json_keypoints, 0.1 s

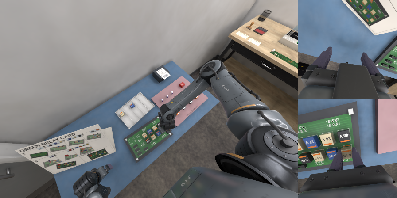R 256 -215 906, 0 0 -100, -5 -100 0, 30. L 276 250 960, 0 0 -100, 17 -99 0, 94. Base. Camera 209 -38 1739, 34 -27 -90, -61 -79 0
{"right": {"points": [256.3, -215.1, 1026.0, 257.6, -190.5, 906.0, 255.0, -240.3, 906.1]}, "left": {"points": [275.5, 250.1, 1080.3, 285.0, 194.1, 960.2, 266.0, 306.5, 960.3]}, "base": [0.0, 0.0, 0.000]}

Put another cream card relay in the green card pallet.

{"right": {"points": [257.1, -215.7, 1021.0, 258.2, -195.6, 901.0, 256.1, -236.4, 901.1]}, "left": {"points": [275.7, 250.3, 1080.1, 285.2, 194.3, 960.0, 266.2, 306.7, 960.2]}, "base": [-0.1, 0.1, 0.000]}
